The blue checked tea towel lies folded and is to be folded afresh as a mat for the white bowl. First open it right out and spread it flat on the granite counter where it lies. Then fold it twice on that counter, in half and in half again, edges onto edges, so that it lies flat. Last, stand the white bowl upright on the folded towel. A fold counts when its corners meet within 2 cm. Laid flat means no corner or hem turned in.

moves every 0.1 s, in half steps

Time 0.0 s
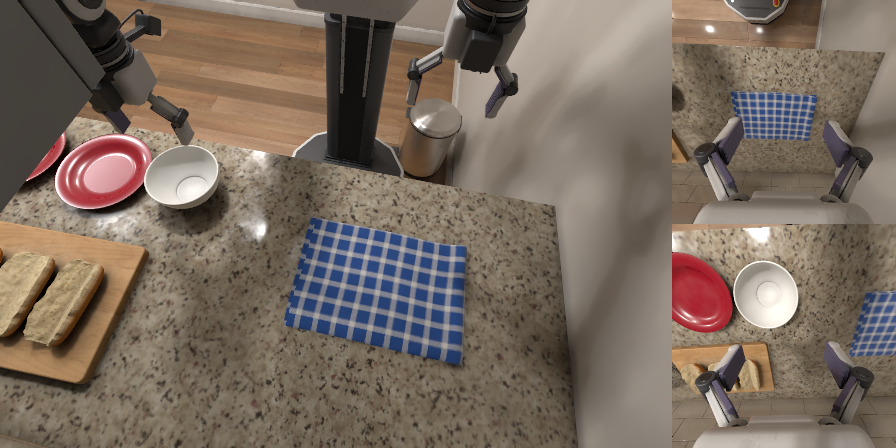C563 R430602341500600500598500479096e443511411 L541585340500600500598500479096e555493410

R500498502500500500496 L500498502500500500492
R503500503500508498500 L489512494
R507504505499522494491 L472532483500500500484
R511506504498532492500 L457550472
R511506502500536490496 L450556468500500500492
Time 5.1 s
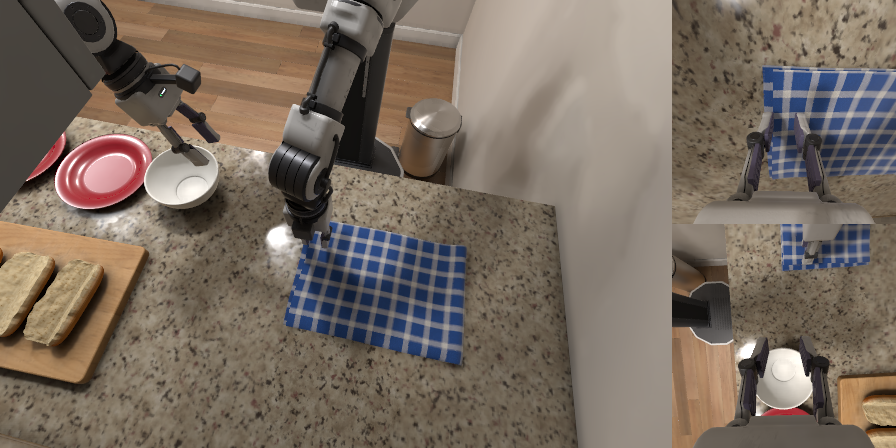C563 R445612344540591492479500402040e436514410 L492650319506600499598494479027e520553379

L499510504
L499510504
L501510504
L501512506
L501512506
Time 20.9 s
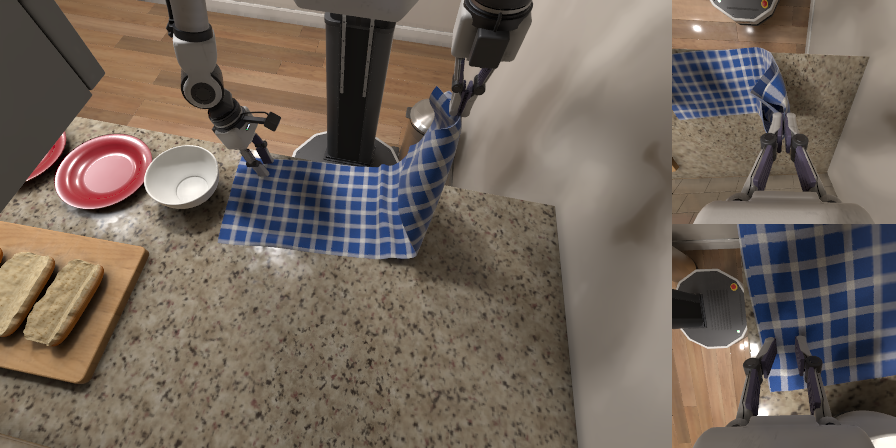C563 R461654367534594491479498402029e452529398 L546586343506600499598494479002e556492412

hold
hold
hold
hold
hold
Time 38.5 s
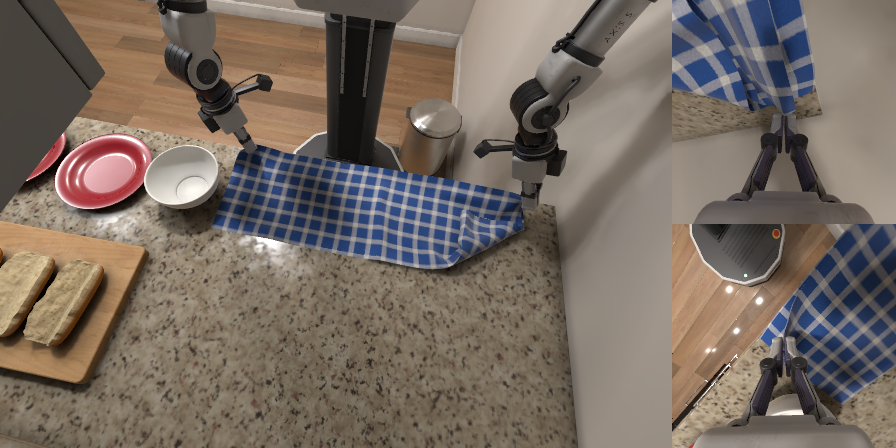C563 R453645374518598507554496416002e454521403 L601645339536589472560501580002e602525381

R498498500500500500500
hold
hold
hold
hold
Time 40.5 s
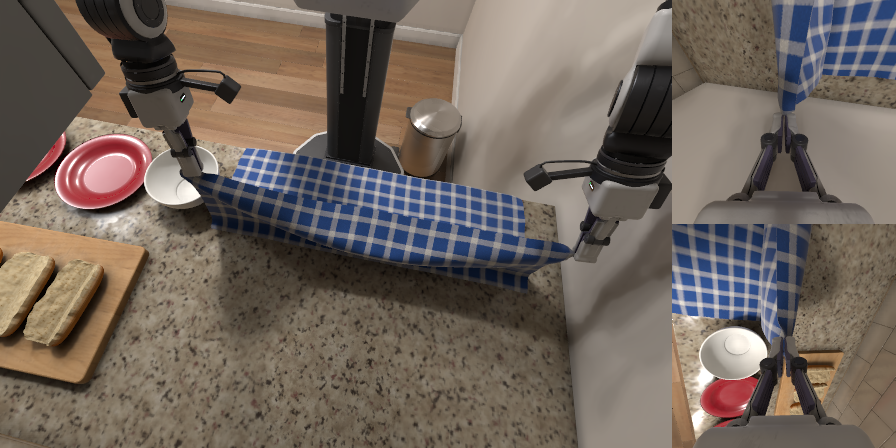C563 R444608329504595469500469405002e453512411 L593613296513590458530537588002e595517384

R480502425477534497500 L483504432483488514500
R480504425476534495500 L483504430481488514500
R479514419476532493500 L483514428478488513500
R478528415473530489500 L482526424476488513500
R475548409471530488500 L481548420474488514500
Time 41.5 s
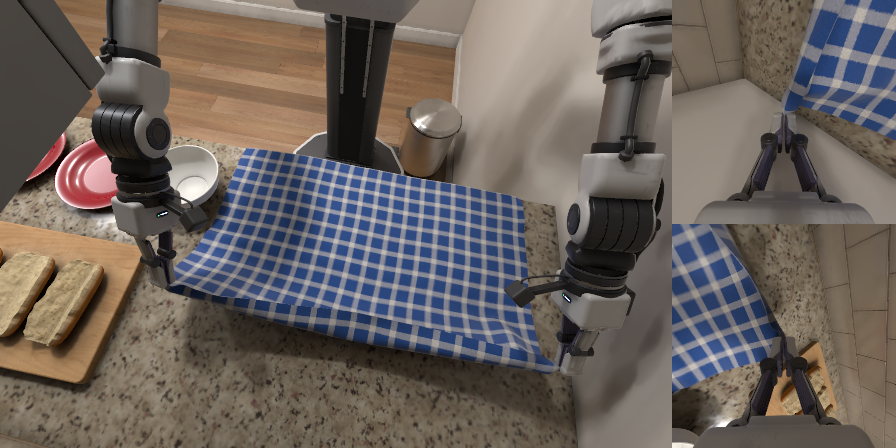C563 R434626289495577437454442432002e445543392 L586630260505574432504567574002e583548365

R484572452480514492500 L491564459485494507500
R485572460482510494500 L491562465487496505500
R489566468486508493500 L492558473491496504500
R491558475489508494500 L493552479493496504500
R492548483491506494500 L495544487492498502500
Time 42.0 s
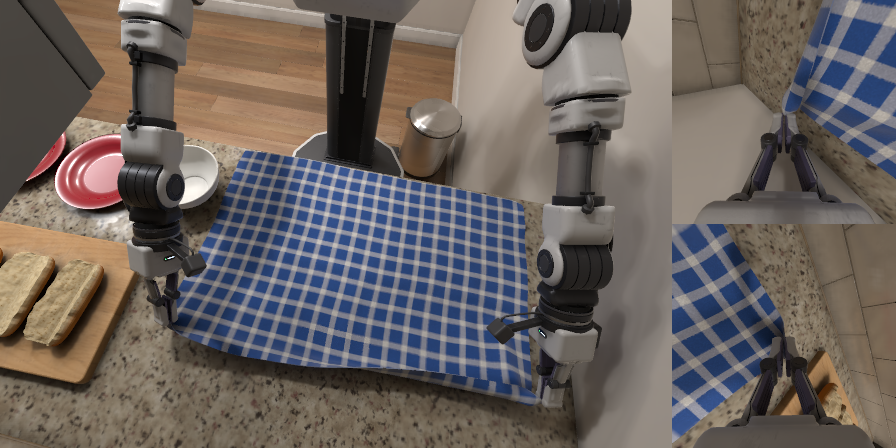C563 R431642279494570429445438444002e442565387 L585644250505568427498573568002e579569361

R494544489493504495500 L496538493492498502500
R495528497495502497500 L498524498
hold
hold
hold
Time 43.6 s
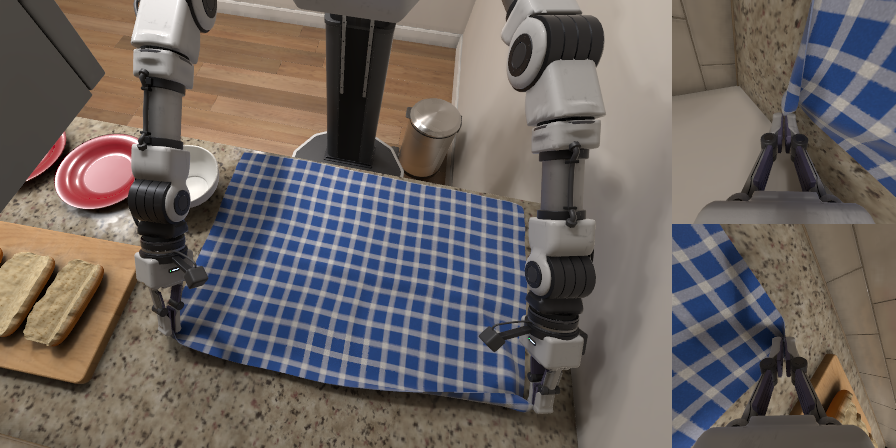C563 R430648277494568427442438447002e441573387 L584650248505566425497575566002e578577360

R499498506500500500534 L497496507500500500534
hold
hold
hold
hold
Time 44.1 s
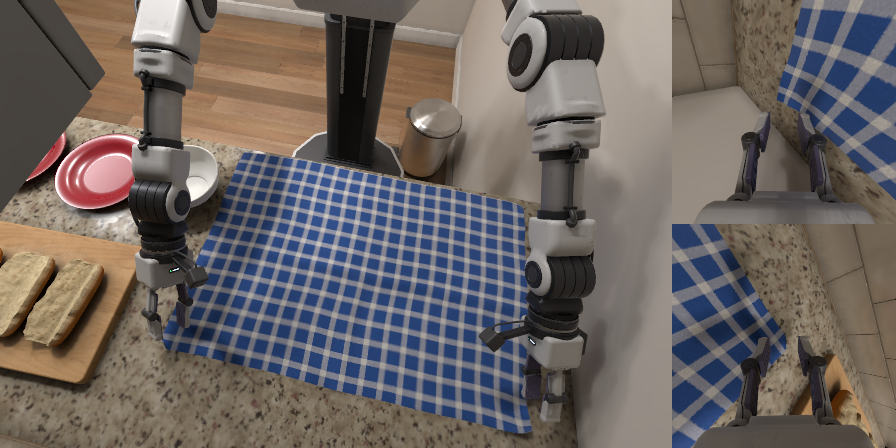C563 R431648277494568427443438447036e441573387 L584650249505566425497575566036e578577360

R495484507 L501486506
R493466508 L508468507
R493446516502500502500 L511450512502500498500
R496438529507496503500 L507440521505502495500
R503430553514490507500 L503434542512506491500
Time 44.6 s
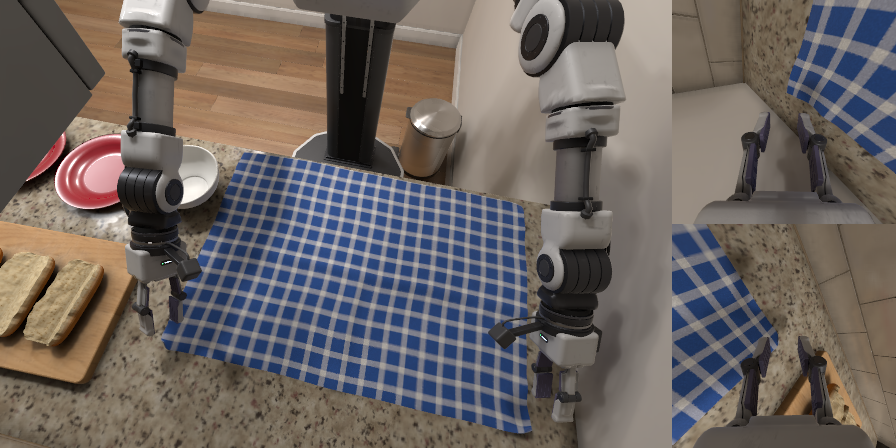C563 R430640278493569428443438446036e441564387 L586643249505566425498575566036e579569361

R510428576521484512500 L503428563522508487500
R511442569521486510500 L502440559522508487500
R507468543 L502466536
L499492515
R498504500
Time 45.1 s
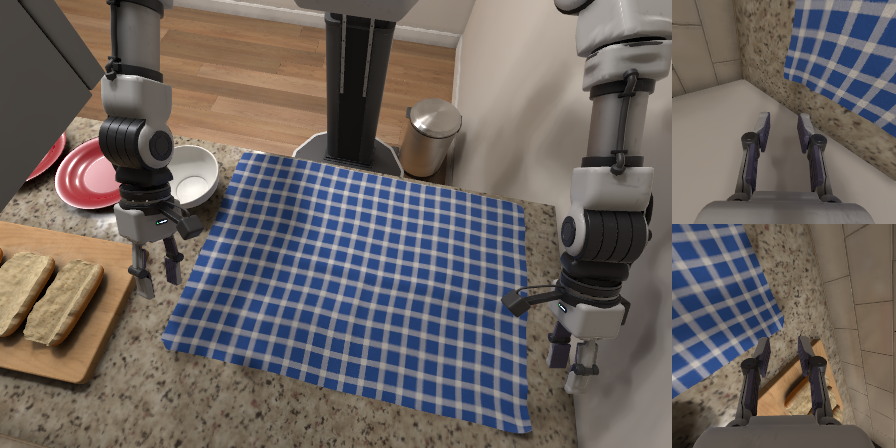C563 R432630290495576435452441435036e443546391 L587632259506574433506567574036e581552364

hold
hold
hold
R499492506 L498492509
L497494507
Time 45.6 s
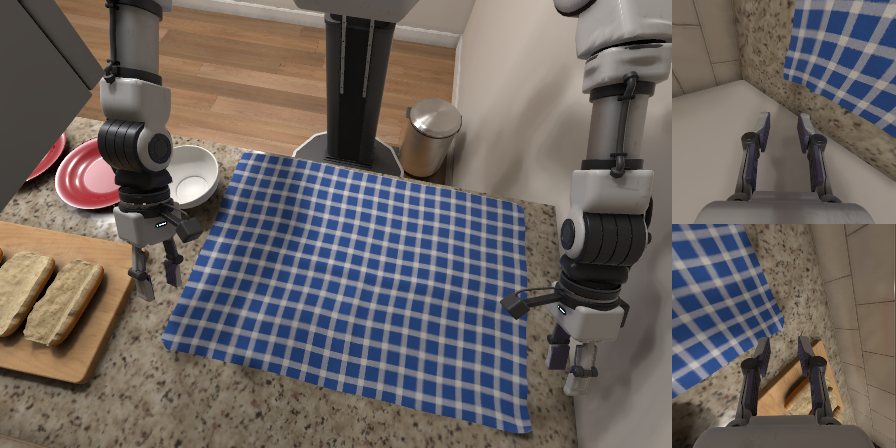C563 R432630289495576436452442435036e443545391 L587632258507574433506566575036e581552364

hold
R499500504
hold
hold
R499500504 L498498509
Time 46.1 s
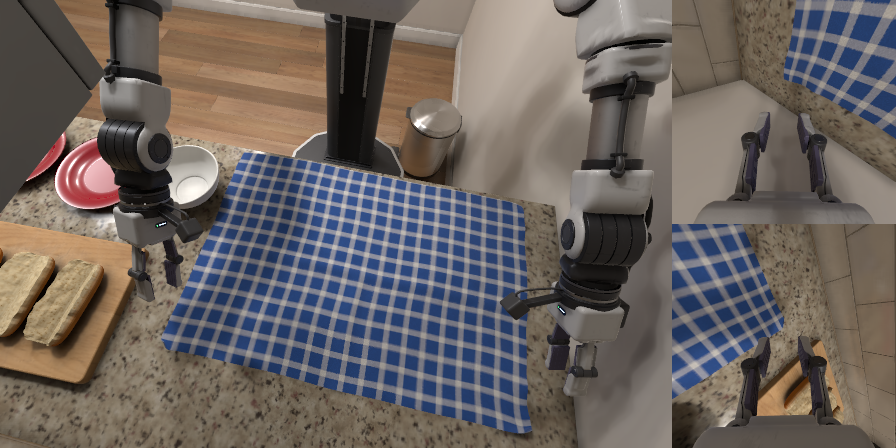C563 R432630289495576436452442435036e443545391 L586632258507574433506566575036e581552364

R499510504e499526496 L497508507e495524497
R499528504e499544496 L497526507e495542497
R499546504e499560496 L499546504e495560497
R498556502e497566495 L499554504e495566495
R498556502e497566495 L499556504e495566495
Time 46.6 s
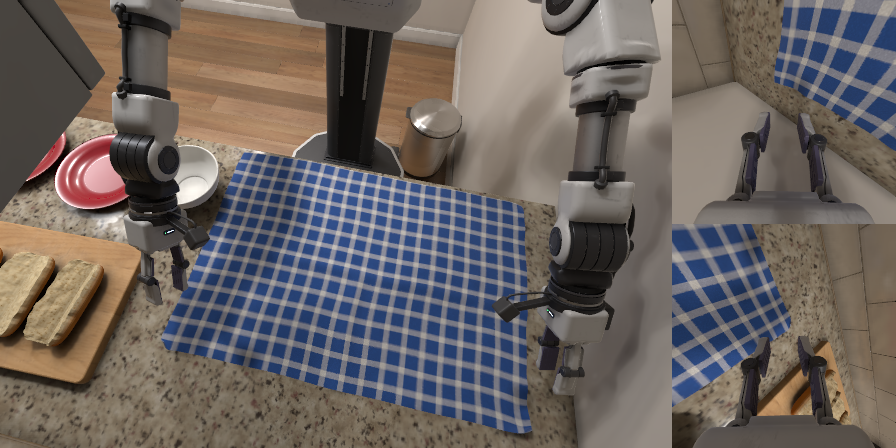C563 R432638289495576436452442435036e443553391 L586640258507574433506566575036e581559364

R497550505e497562495 L497548505e495562497
R497534505e498552498 L497534507e498552498
R497518505
R499502504
hold
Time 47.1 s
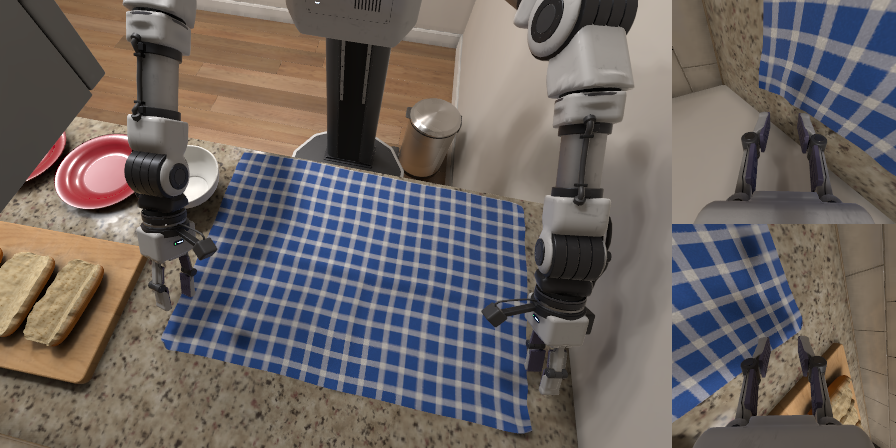C563 R432645289495576436452442435036e443561391 L586647258507574433506566574036e581567364

hold
hold
hold
R503500493496492509485 L500474529510504490500
R507502484491486516474 L503452554519510482500
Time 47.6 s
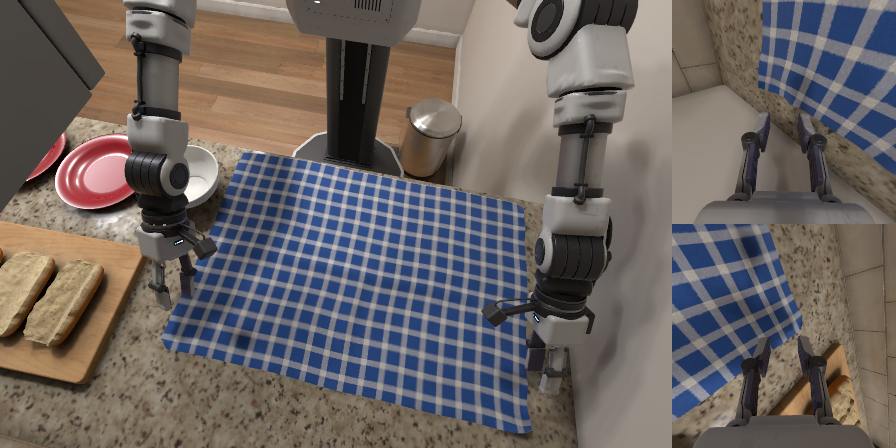C563 R432646289494576435453441435033e443561391 L586647259507575435508565576036e581565364

R510504478488482519500 L506438574525514474500
R509504476488484519492 L507448582527514474500
R505508474489484517500 L506464587529516473500
R502508471489486517495 L507480589527516474500
R498510472489486517500 L510490594528516476500
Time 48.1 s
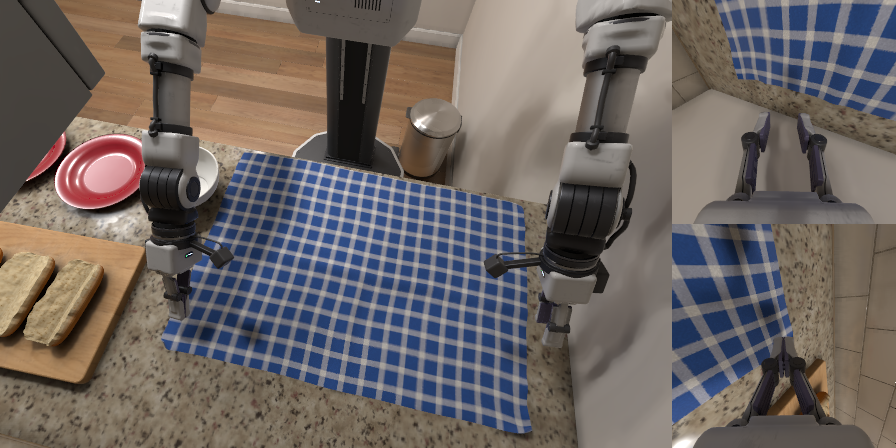C563 R434647282493569428472429435000e445568389 L588637277516585449529545584036e583547371

R496510472489488517500 L511494600528516476500
R495512475491490514500 L512496606528518476500
R493516475493492514500 L512500612527520474500
R490522473493492514500 L512502616527520474500
R491524475495492513500 L512504612526518476500
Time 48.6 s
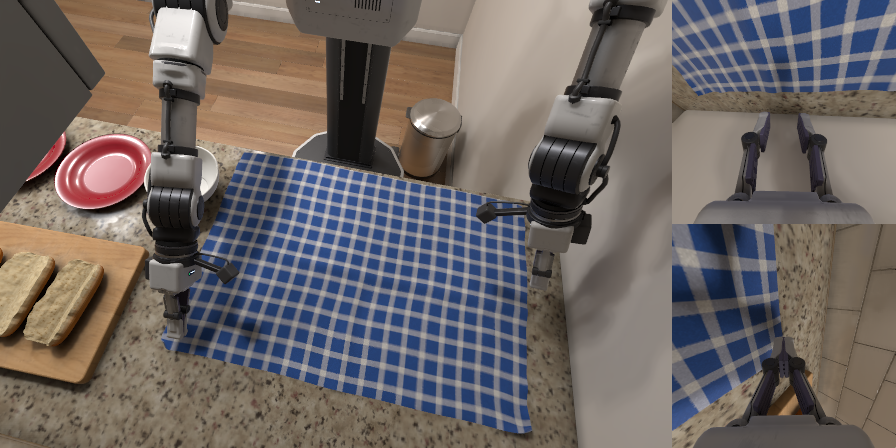C563 R433651274491564423487423438000e444580387 L591637301527589463549520585036e586535379

R493518485 L509504580519512484500
R497506497497498503500
R498500502
hold
L499498504
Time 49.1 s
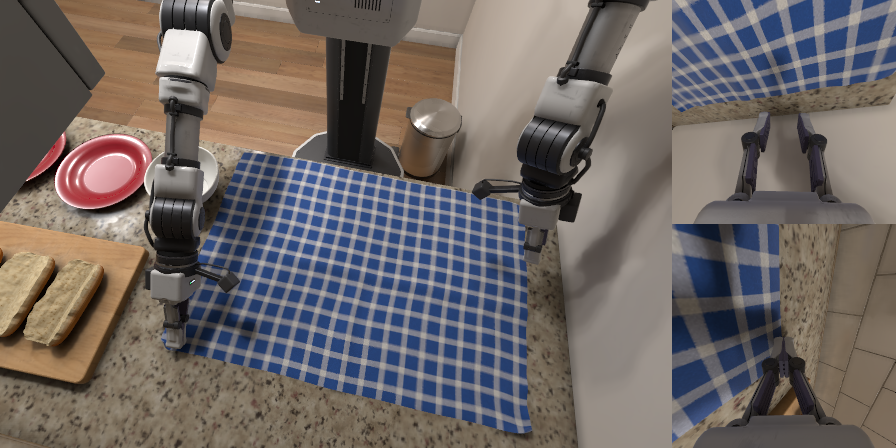C563 R432654271490562422491421439000e443587386 L592637310531590469555510583036e587532382

hold
hold
hold
L500500500
R499500506 L500502500
hold
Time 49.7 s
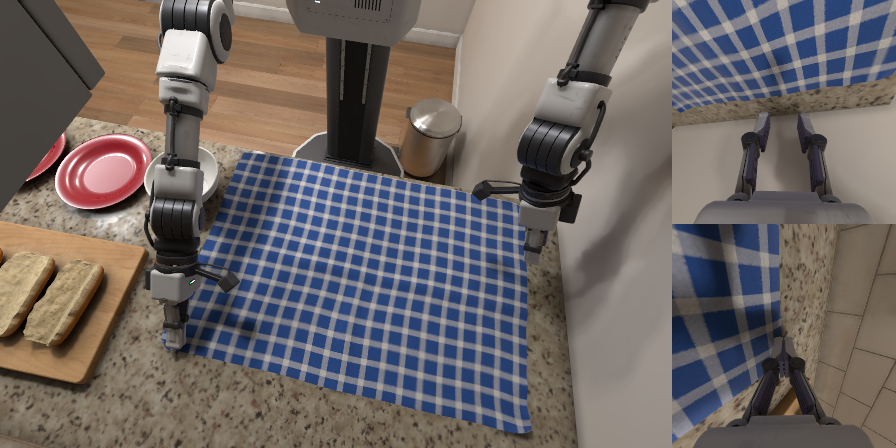C563 R432654271490562422491421439000e443587386 L592638310531590469555509583036e587532382

hold
hold
R487496505498500500500
R474496503497500503500
R464498502497502503500
R463500500497502503500
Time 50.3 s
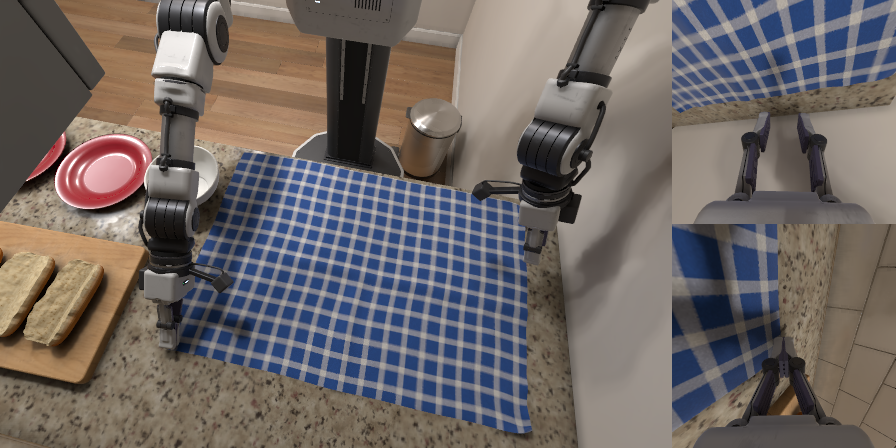C563 R428654271490561421492420440000e441588387 L592638310531590469555509583036e587532382

R467500499496502501500 L498498502
R475500499496500501500
R486500501
R495504503
hold
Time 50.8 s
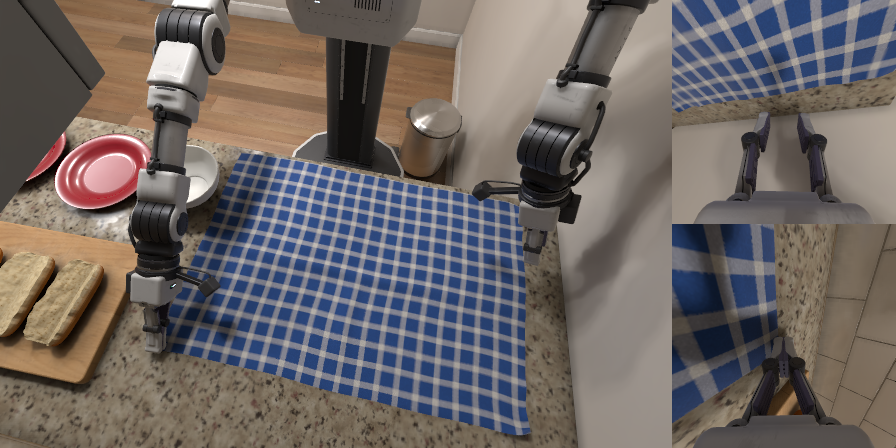C563 R423655270489559420492419442000e439594387 L592638310531590469555509583036e587532382

hold
hold
R500496508 L498494502
R500486508e500500500 L498484502e495494495
R499470506e500486500 L498468502e495476495
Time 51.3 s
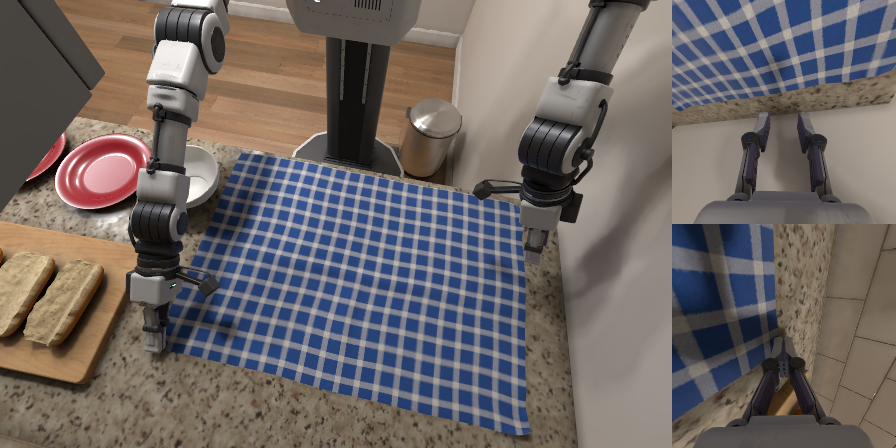C563 R423654270489559420492419442000e439593387 L592636310532590469555509583036e587532382

R499450506e500472500 L499452504e495462495
R500438508e500458500 L499440506e496454499
R500440508e500458500 L499442504e495456497
R500446508e500468500 L499448504e495460495
R499456506e500474500 L498454502e494462493
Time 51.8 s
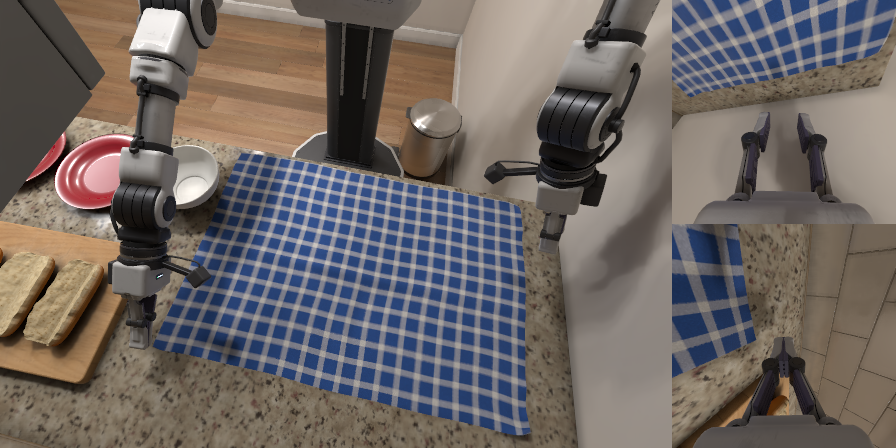C563 R423641270489559420492419442000e439581387 L592624310531590469555509583036e587520383

R499454506e500474500 L498454502e494462493
R499452506e500470500 L498452502e494460493
R500448508e500468500 L498450502e494458493
R500450508e500472500 L499450504e494460493
R500452508e500474500 L499452504e494462493
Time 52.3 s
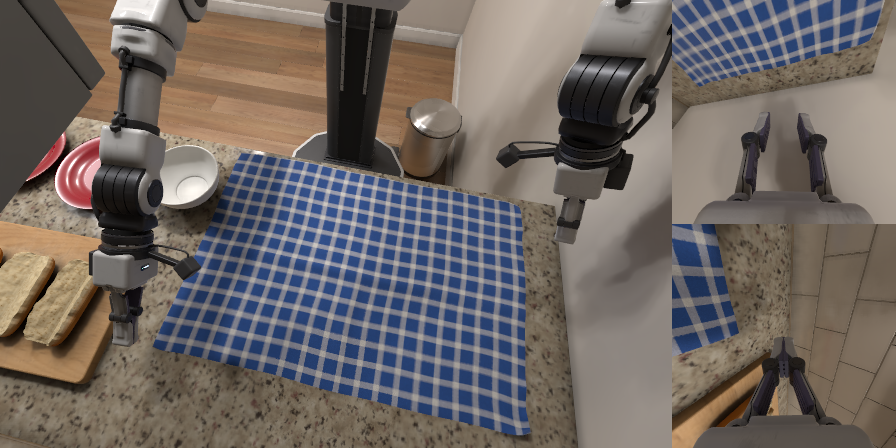C563 R423630270489559420492419442000e439569387 L592613310531590469555509583036e587509382

R499458506e500480500 L499458504e494466491
R499470506e500492502 L498470502e493474487
hold
hold
hold
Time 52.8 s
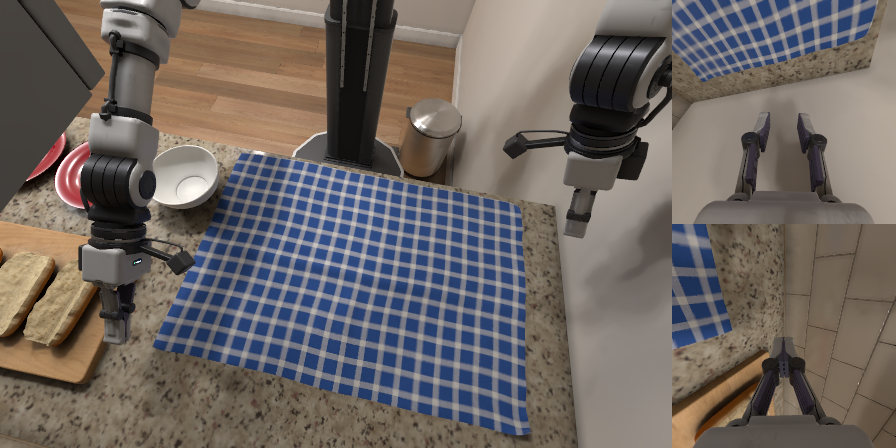C563 R423626270489559420492419442000e439565387 L592609310531590469555509583036e587503382

hold
hold
R511490541512500497510 L502508520504496501500
R522484573523500493511 L505520534507492505500
R531478600531502491500 L505530544509488506500
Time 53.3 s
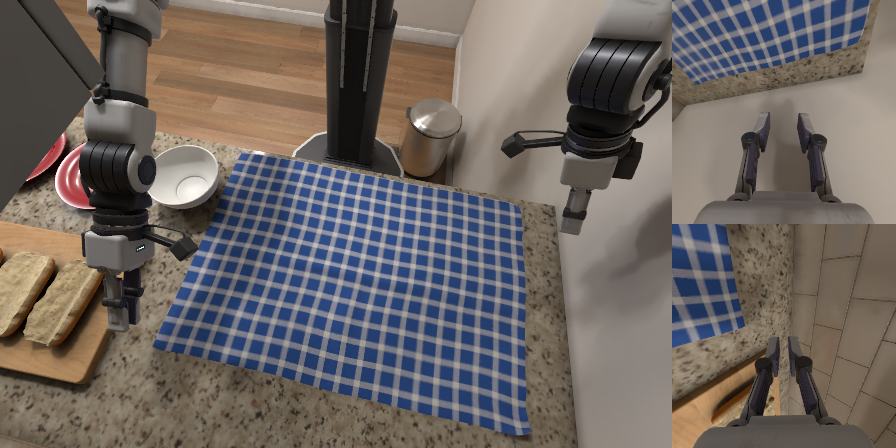C563 R425624277490566425490425435011e439553387 L593611313531591473552508585036e588503382

R538482609535502491505 L506532548509488506500
R536486613536500488500 L506534548509488506500
R534490611538500488504 L505536544509488506500
R532494612536500488500 L505536542509488506500
R534494611536500488504 L505534542509488504500
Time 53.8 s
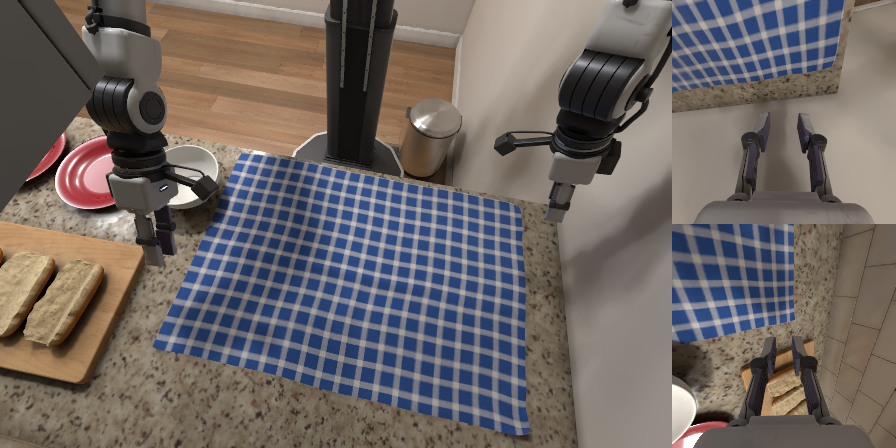C563 R434622302495584446484446418023e444528392 L594620323528594483543503590036e591506381

R532496614536500486500 L505532542507488505500
R533498618535500484504 L504532540507488505500
R534504620535498484500 L504532536506490507500
R535510624537498482503 L504532536506490507500
R534514622535498480500 L505530534503492505500
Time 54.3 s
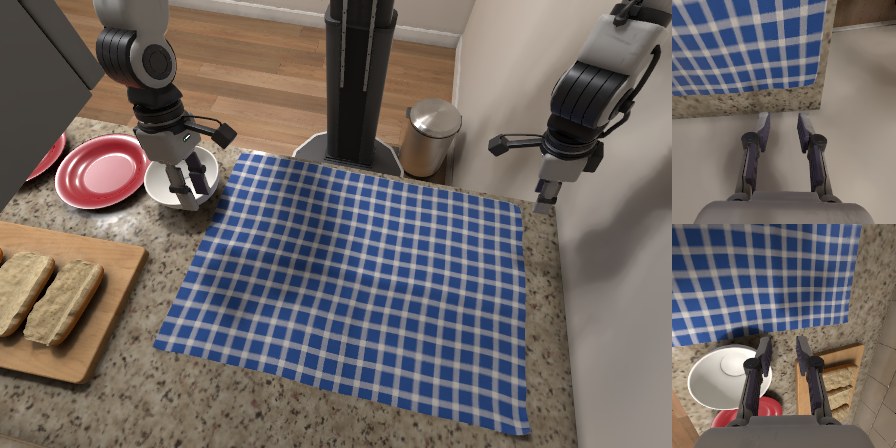C563 R442623329506595470480472406032e448514399 L595628331525596490534500594036e595510379

R534516622535498480500 L505532532501492506500
R533520616529498482500 L504532530501492506500
R529522608525498484500 L504530528499492506500
R527526598518500490500 L506530527499492506500
R523526589513500493503 L506530527499492506500
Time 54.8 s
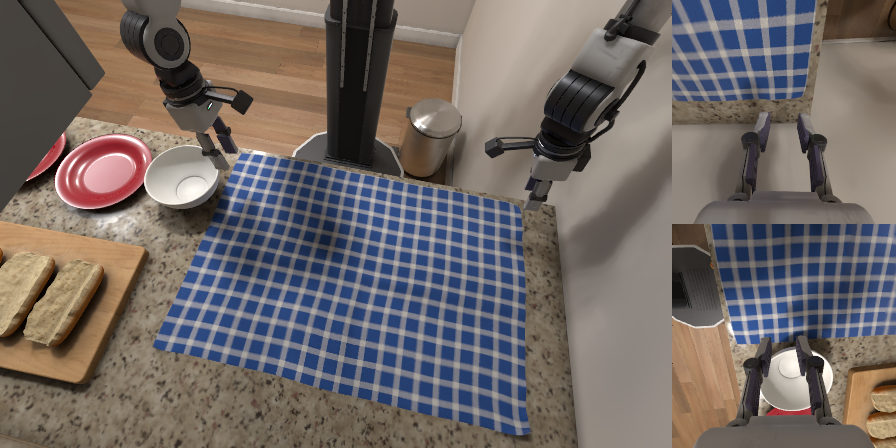C563 R449628354517598488478492403032e449508402 L597636337521598492528502596036e600514378

R521532581509500496500 L505530525500492508500
R520540573 L503528524499494506500
R519548570504498499500 L503528522501494506500
R515554562 L502528520501494506500
R514558556502500502500 L502528518501494506500
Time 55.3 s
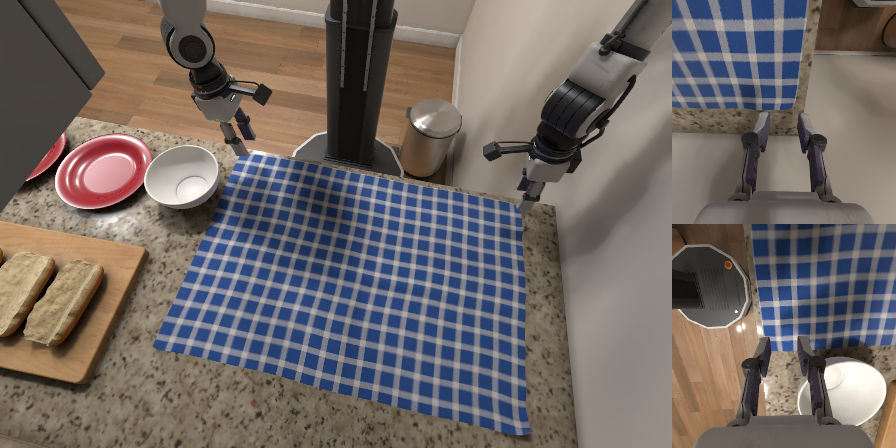C563 R453638369518598492479496402035e454511401 L598643342516599494523502597036e605519377

R513564550503500503500 L502528518499496506500
R508550537503500503500 L501520514499496506500
R503528522
L499500504
hold
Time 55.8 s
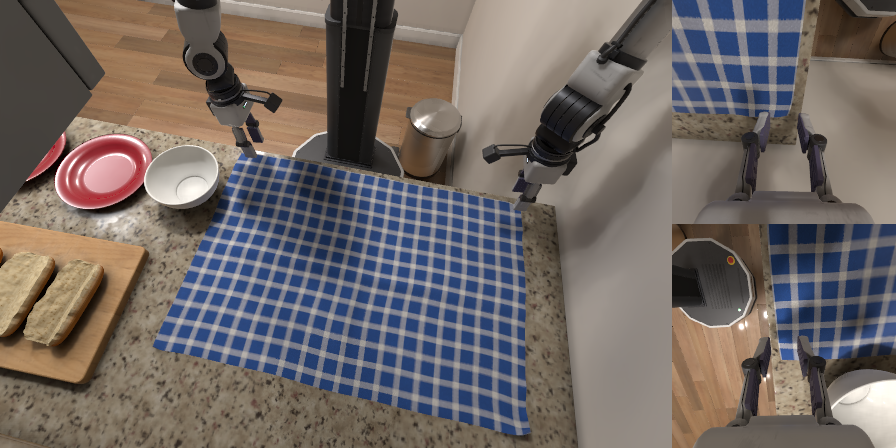C563 R455647375516598493479497402035e456517397 L599647343513599494521503598036e608522377

hold
hold
hold
R500500500 L500498502
R500500500
hold
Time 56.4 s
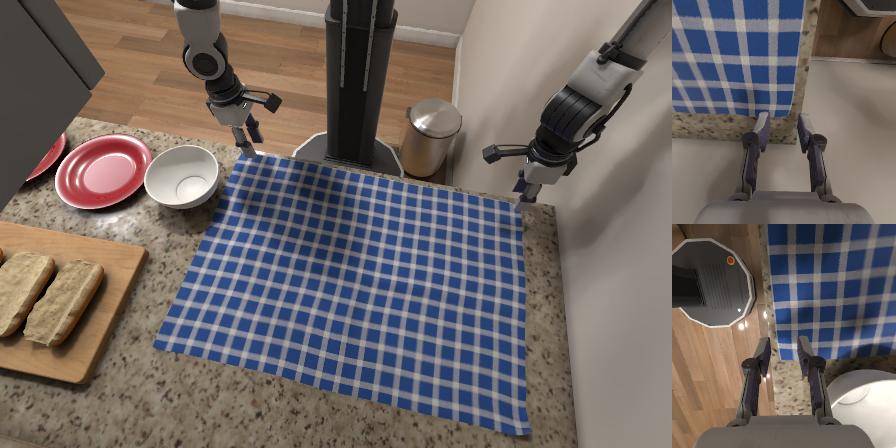C563 R455647374516598493479497402035e456517397 L599647343513599494521503598036e608522377

R501500504
hold
hold
R492518502 L489516506500502498500
R488534501 L481532508
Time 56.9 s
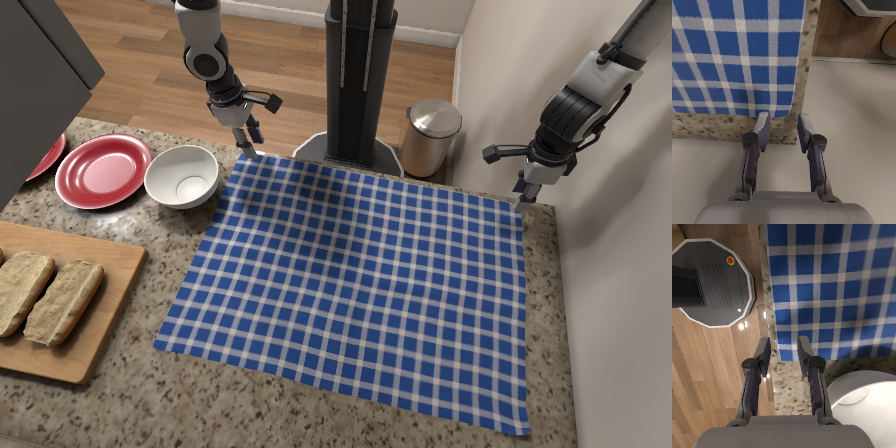C563 R455648374516598493479497402035e456518397 L598648343513599494521503598036e607522376

R488542501 L479538509
R490534500498500500500 L487530505
R497524505 L495522505
R501514506 L499514506
R501506506 L501506506
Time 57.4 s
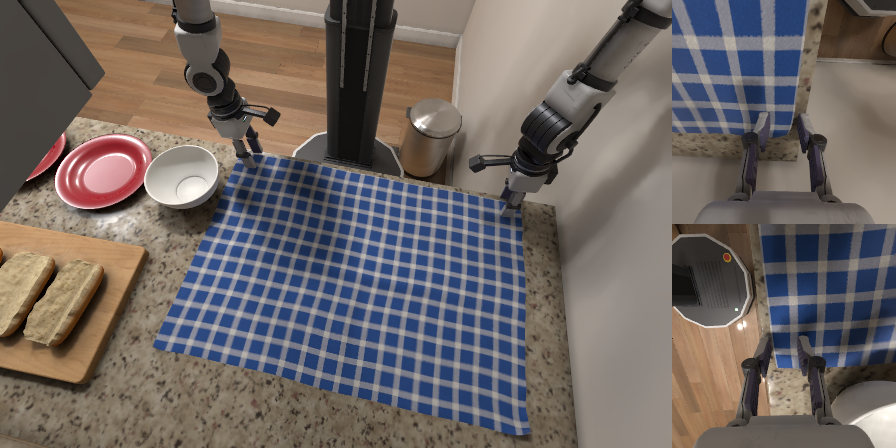C563 R453655374516598493479496402034e453524394 L596655344513599494522503598036e602527372

hold
R500506500500500500500
R500506500500500500465 L498502502500500500464
hold
hold
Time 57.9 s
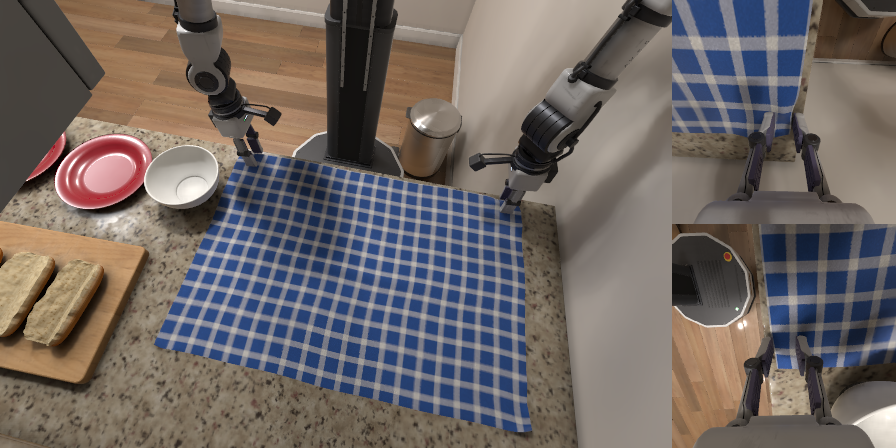C563 R453655375516599494479497402022e453525393 L596655345513599494521503598013e602527372

hold
hold
hold
hold
hold
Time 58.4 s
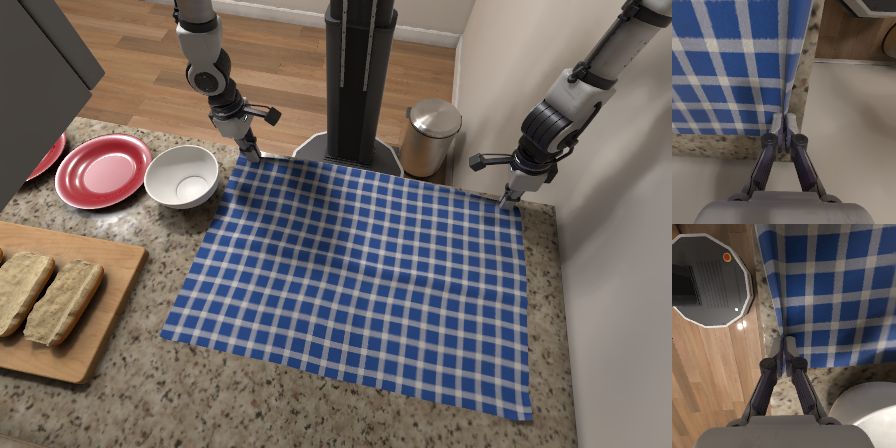C563 R454655374516598493479496402002e453525393 L596655344513599494521503598002e602527372

R501480504 L503478503
R503454505 L503454505
R506430511502500498500 L504428511501500496500
R509418523505500493500 L507416521504500491500
R510412527509498486500 L508408527509498484500
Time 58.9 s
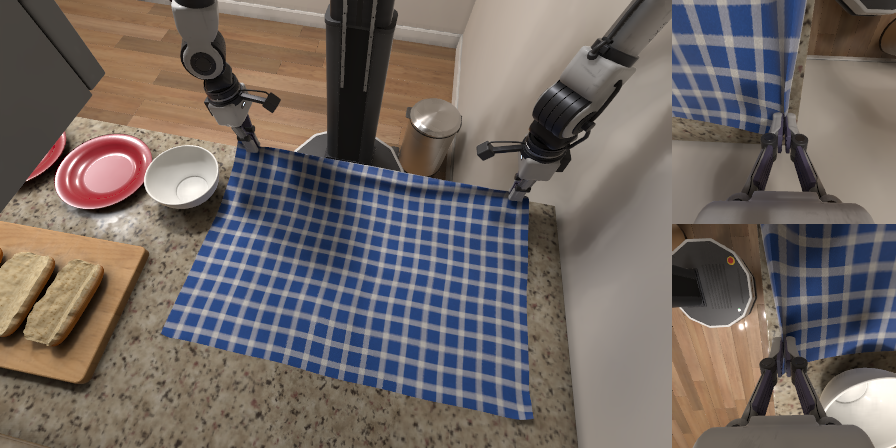C563 R455644375517598494479497402002e456515398 L597644345515599494522502598002e606519378

R511408530513498483500 L508404529511498477500
R511408532516498480500 L508404529515498474500
R511408534518498480500 L511406530517498474500
R514410538520496479500 L516410535520496477500
R517412541521496481500 L517412541520496479500
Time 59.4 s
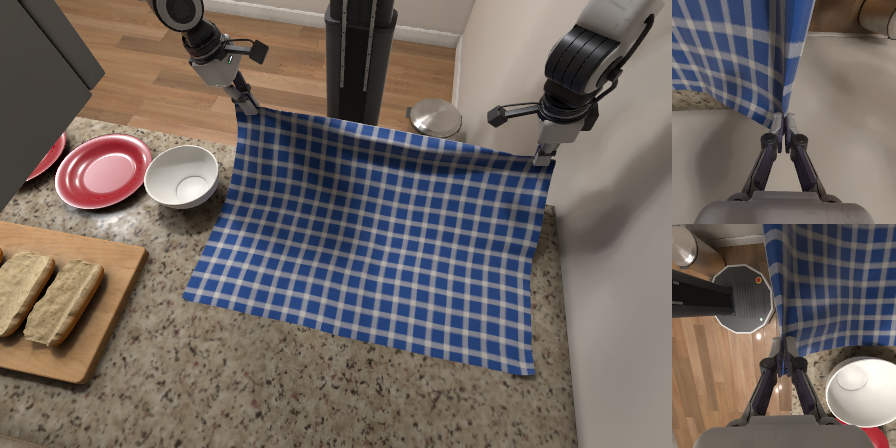C563 R458622382532595505481511402002e453499410 L599622352532595505519488597002e603504386

R520416547521496481500 L520414547521498481500
R520422547521498483500 L520420547521498483500
R513446534516498486500 L513444534516498488500
hold
hold
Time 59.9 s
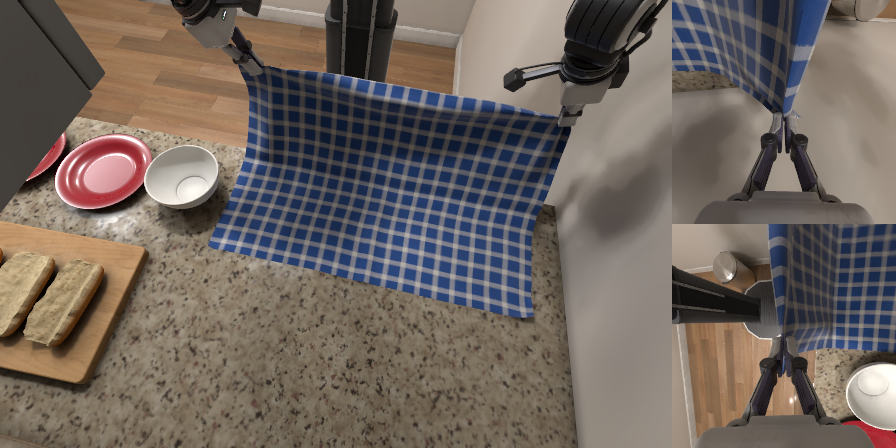C563 R462607390541589517485525404002e452491418 L603607360541590517516475595002e603496394

hold
hold
hold
hold
R497498507 L500496508500500498500
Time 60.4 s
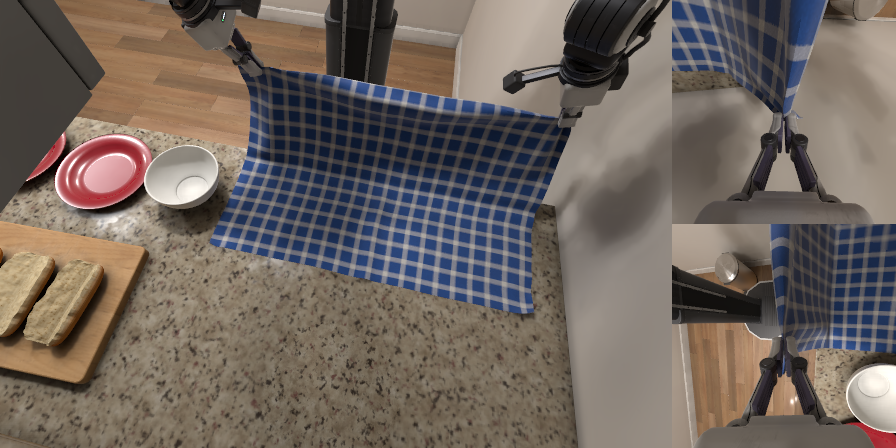C563 R462608390542589517485526405002e452491418 L603608360542589517516474595002e603496393

R497498505
hold
hold
hold
hold
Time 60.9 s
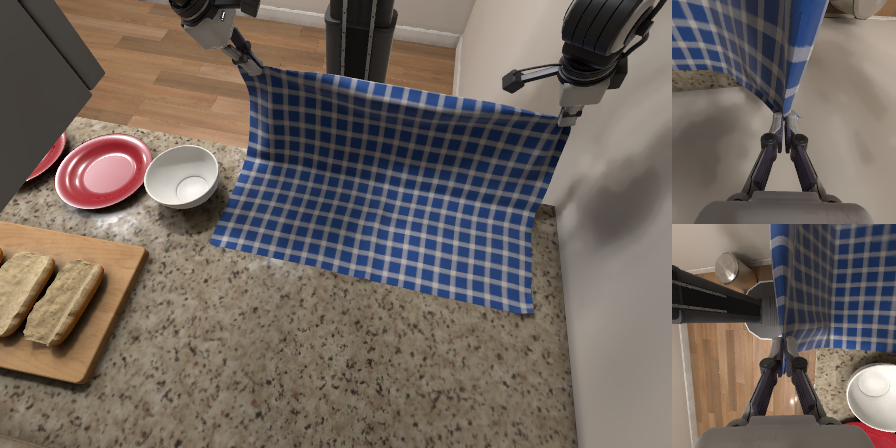C563 R461608390542589517485526405002e452491418 L603607360542589517516474595002e602496393

hold
hold
hold
R492500471497500503500 L491498467497500507500
R485500440495502505500 L484500434497500513500
R480502416493502506500 L481502410495500515500
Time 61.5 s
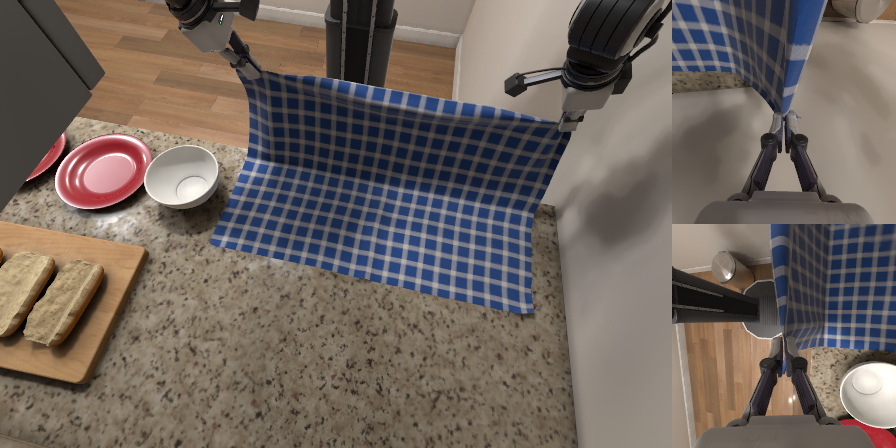C563 R460608385540590516484524404002e451492416 L602607355539591517516476596002e601497391

R480506414493500506500 L481506410495500515500
R480510416493500508500 L481510412495500515500
R481516420494500509500 L482514416495500515500
R481526422496500511500 L482526418497498515500
R481536422498500511500 L483536420499498515500
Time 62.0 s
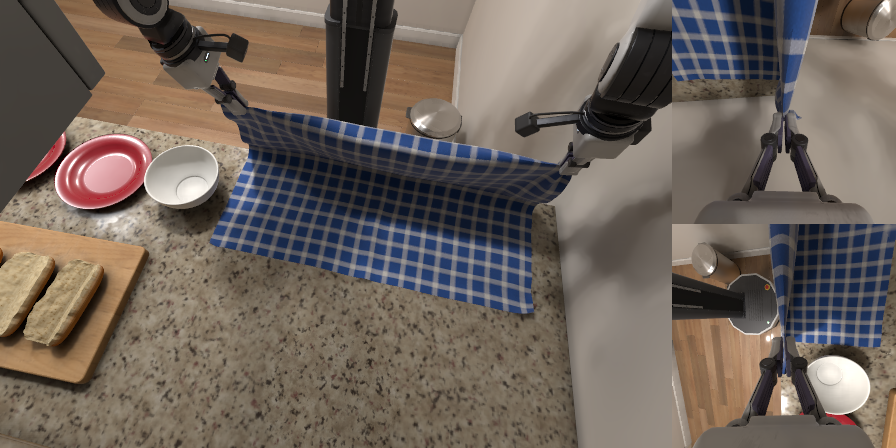C563 R456611365535593513483520403002e449500408 L598611333528595515518479596002e594505382

R481546422499500513500 L481546422499500513500
R482552424499500513500 L482552424498500511500
R483558432500500510500 L483556430498500509500
R484562436500500510500 L484560436499500506500
R485566440500500510500 L485564440499500504500
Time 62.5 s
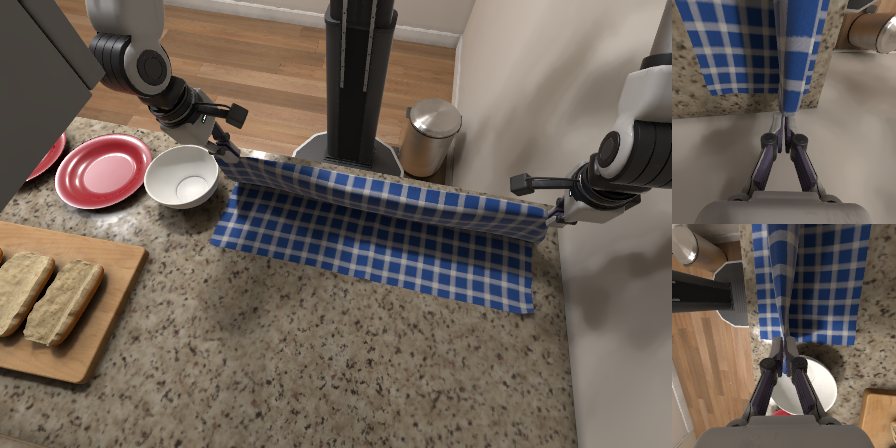C563 R452624347526595515482520404002e447518397 L594623315520597516519480596002e586522370

R486566442500498508500 L486566442499500504500
R486564446499498506500 L486564446
R488562452499500504500 L487562450
R488558455 L486558456
R489558457497500503500 L489556457
